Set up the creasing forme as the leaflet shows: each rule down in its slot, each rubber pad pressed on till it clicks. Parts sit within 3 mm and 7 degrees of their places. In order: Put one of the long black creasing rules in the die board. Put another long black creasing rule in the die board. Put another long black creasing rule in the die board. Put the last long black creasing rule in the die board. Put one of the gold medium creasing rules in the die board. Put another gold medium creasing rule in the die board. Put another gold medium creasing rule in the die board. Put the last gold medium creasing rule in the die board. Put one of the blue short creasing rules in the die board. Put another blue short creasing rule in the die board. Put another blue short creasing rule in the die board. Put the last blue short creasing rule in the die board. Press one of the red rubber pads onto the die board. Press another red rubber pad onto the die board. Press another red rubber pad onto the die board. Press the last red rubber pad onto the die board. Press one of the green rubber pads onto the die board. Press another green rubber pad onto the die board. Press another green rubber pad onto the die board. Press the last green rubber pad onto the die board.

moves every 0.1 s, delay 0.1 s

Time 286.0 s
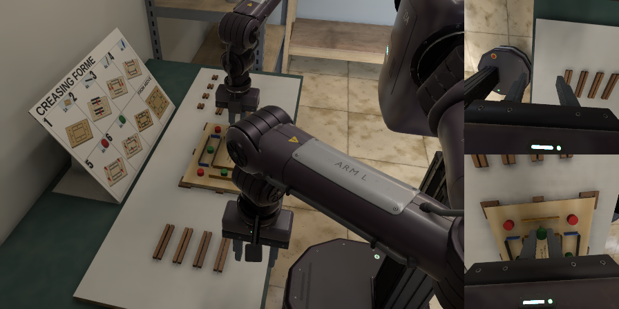C542 R501664460500600500597500475017e544567513 L507649346501600501403501524050e554568292

R500505501
R500503501
R501501501
R502501501
R502501501
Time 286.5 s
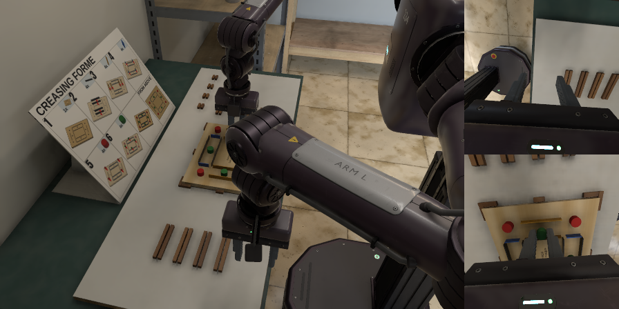C542 R501666460500600500597500475017e544568513 L507649346501600501403501524050e554568292

hold
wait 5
R501500502
hold
hold
R502499500
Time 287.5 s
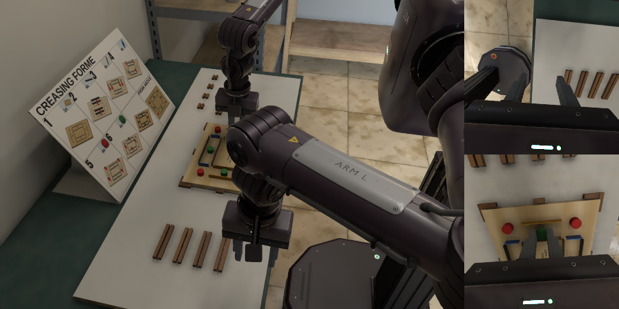C542 R501667460500600500597500475017e544569513 L507649346501600501403501524050e554568292

hold
R501500500
R501501500
hold
hold
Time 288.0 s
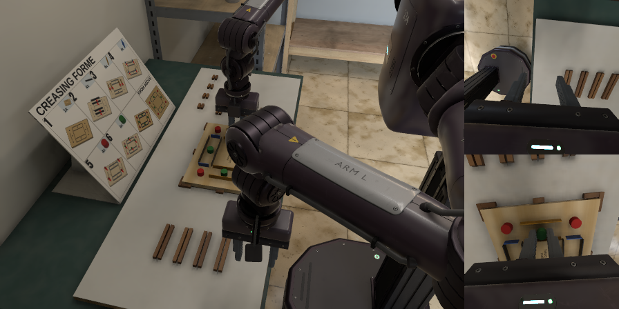C542 R501667460500600500597500475017e544569513 L507649346501600501403501524050e554568292

R501501501
R501503501
R502503501
R502502501
hold
